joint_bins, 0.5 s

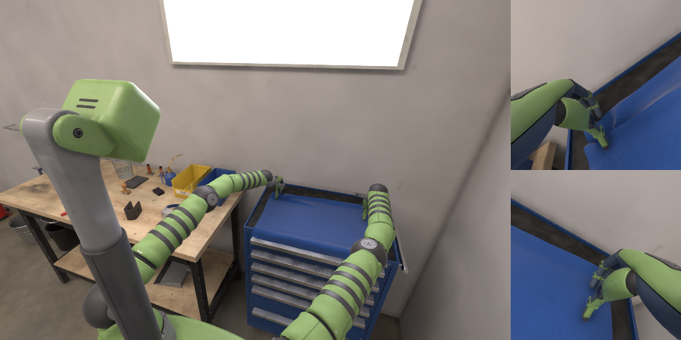R joints 29 74 65 29 -83 49 4, 915 -470 980, 8 -1 -100, 99 -10 8, 41, tips 16 9 146, 23 65 144, 6 64 144. L joints -15 76 3 38 -54 27 39, 946 -4 986, 25 -3 -97, -96 10 -25, 39, tips 16 -11 146, 23 -65 144, 6 -65 144. Torso joints 523. Camera -174 -262 1761, 83 29 -48, 33 -94 -1

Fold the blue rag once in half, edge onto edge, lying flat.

134 128 125 140 122 99 140 69 127 135 129 128 128 128 128 128 128 114 134 75 133 108 88 194 70 127 123 129 128 127 128 128 126 128 128
